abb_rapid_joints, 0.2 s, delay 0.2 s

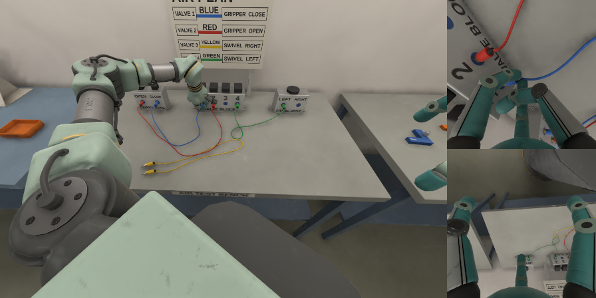R joints 123 31 -76 106 -106 139 122, 364 -120 385, 0 0 -100, 0 100 0, 142, tips 0 -82 147, 71 41 147, -71 41 147. L joints 94 65 -105 81 -125 78 -147, 563 538 59, 28 19 -94, -78 -53 -34, 15, tips 0 -28 102, 9 -3 146, -9 -3 146. Torso joints 310. Base. Head 36 49. Camera 88 48 541, 52 39 -76, 59 -80 0
T_ROB_R: MoveAbsJ [122.6,30.6,-76.4,106.2,-106.0,139.0,122.3], vmax, fine, tool0;
T_ROB_R: g_MoveTo 142.1;
T_ROB_R: Set_thumb [0.0,-81.8,146.7];
T_ROB_R: Set_index [70.7,40.8,146.7];
T_ROB_R: Set_middle [-70.7,40.8,146.7];
T_ROB_L: MoveAbsJ [93.7,65.1,-105.4,81.1,-125.0,77.5,-147.2], vmax, fine, tool0;
T_ROB_L: g_MoveTo 15.4;
T_ROB_L: Set_thumb [0.0,-28.2,102.4];
T_ROB_L: Set_index [9.3,-2.9,146.0];
T_ROB_L: Set_middle [-8.7,-2.9,145.9];
Set_torso [309.8];
Set_base [0.0,0.0,0.0];
Set_head [36.5,49.3];

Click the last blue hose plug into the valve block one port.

T_ROB_R: MoveAbsJ [122.6,30.7,-76.3,106.3,-106.0,139.0,122.3], vmax, fine, tool0;
T_ROB_R: Set_index [70.7,40.7,146.8];
T_ROB_R: Set_middle [-70.7,40.7,146.8];
T_ROB_L: MoveAbsJ [93.8,65.2,-105.4,81.4,-125.0,77.7,-147.1], vmax, fine, tool0;
T_ROB_L: g_MoveTo 14.9;
T_ROB_L: Set_thumb [0.0,-28.2,100.4];
T_ROB_L: Set_index [-5.8,2.2,137.3];
T_ROB_L: Set_middle [11.7,0.6,133.5];
Set_base [0.0,0.1,0.0];
